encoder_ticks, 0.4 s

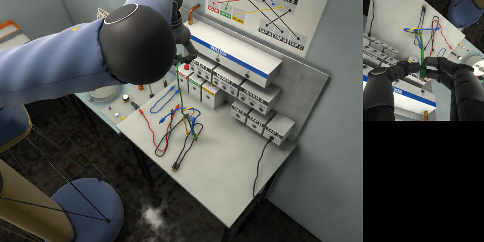R joints 122 51 -120 112 -74 14 24, 725 -329 1288, 7 5 -100, -57 82 0, 7, tips 0 -17 158, 15 10 161, -15 15 160. Torso joints 925. Base. Camera 254 -969 1961, 35 49 -80, 76 -64 -6
3432,2628,688,3327,1205,2208,2326,7,0,-17,158,15,10,161,-15,15,160,925,0,0,2048

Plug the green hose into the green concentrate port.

3445,2613,695,3291,1183,2230,2303,0,0,-10,154,15,2,157,-15,8,158,925,0,0,2048
